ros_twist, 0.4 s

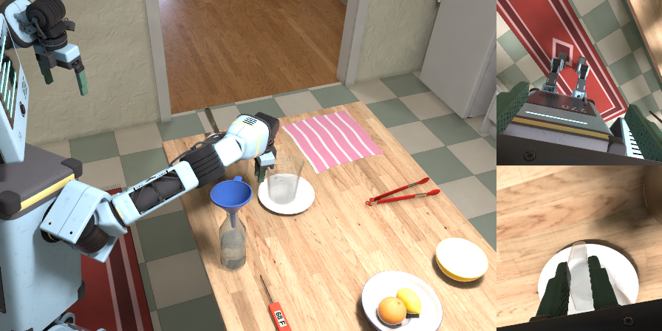R 583 -482 1035, -4 4 -100, 73 69 0, 22. L 297 -24 1427, 0 0 -100, 0 -100 0, 110. Camera -526 -961 2188, 67 31 -68, 43 -90 1

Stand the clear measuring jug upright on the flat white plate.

right_twist: {linear: {x: 0.000, y: 0.000, z: 0.000}, angular: {x: 0.00, y: 0.01, z: 0.00}}
right_gripper: {position: 0.050}
left_twist: {linear: {x: 0.000, y: 0.000, z: 0.000}, angular: {x: 0.00, y: 0.00, z: 0.00}}
left_gripper: {position: 0.110}
